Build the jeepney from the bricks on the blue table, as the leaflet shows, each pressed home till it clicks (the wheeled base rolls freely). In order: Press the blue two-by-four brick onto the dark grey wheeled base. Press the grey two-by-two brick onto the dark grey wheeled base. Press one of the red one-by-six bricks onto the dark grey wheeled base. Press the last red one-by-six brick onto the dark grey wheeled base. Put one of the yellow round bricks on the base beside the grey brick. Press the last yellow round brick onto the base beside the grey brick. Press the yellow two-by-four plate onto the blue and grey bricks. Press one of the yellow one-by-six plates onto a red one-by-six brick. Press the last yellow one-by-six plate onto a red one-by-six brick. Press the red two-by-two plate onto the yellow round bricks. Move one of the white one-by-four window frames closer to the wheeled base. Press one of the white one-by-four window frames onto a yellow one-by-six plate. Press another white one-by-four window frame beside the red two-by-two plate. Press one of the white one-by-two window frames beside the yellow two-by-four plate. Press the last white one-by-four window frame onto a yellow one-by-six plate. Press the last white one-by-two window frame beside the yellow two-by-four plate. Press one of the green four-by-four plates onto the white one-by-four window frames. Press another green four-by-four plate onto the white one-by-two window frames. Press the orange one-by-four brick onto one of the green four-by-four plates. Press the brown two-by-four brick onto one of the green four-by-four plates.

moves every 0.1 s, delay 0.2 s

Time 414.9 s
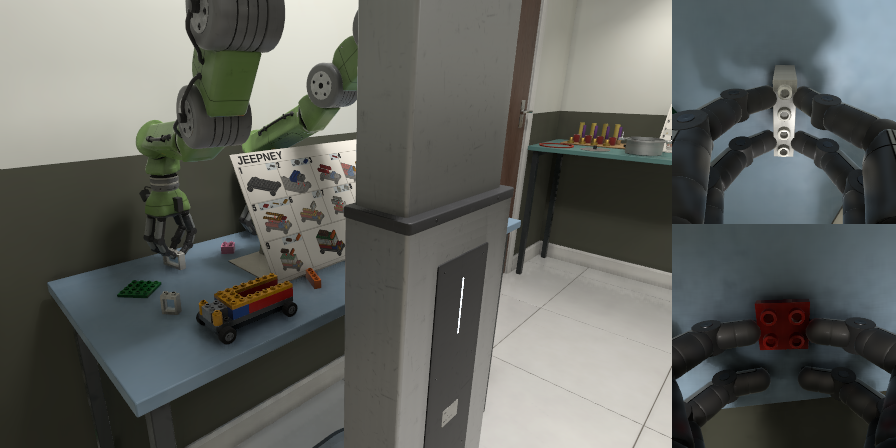C518 R449604546500600499419500442027t518478630i518521630m482517629r482482628e501501505 L406593484500600500558500581009t518513645i518487645m482488645r482513645e453513425

R501494499
R501492499
R501493499t500504498i500494499m500498500r500502500
R500494500
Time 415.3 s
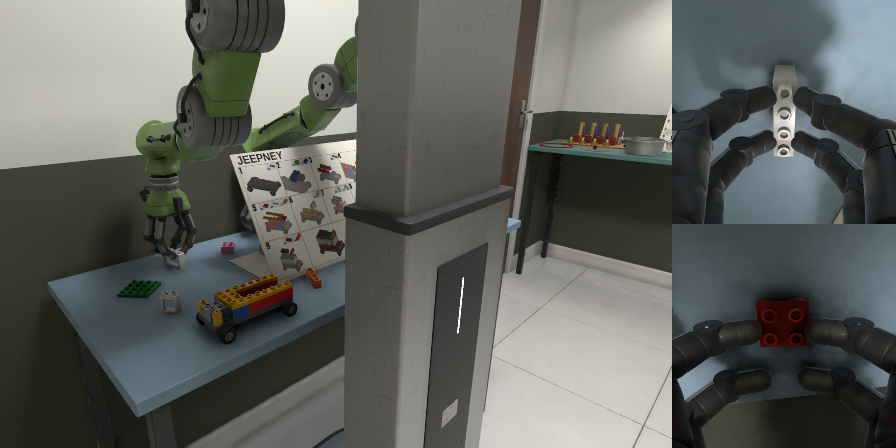C518 R449602546500600499419499442025t518479631i518521630m482516629r482484628e502502504 L406593484500600500558500581009t518513645i518487645m482488645r482513645e453513425

R501495500
hold
R501498499
hold
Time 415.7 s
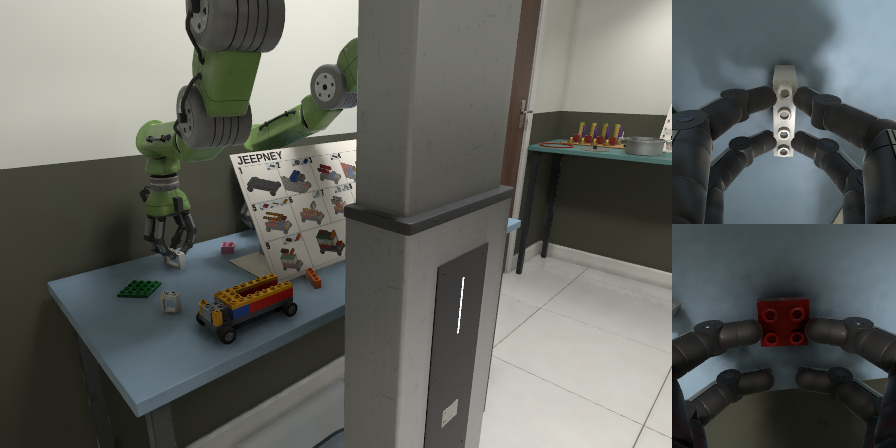C518 R450600546500600499419499442025t518480630i518521631m482515629r482485628e503502503 L406593484500600500558500581009t518513645i518487645m482488645r482513645e453513425

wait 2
R501498499 L501498499
R501496499 L501496499
R501493499 L501493500
R500490500 L501490500
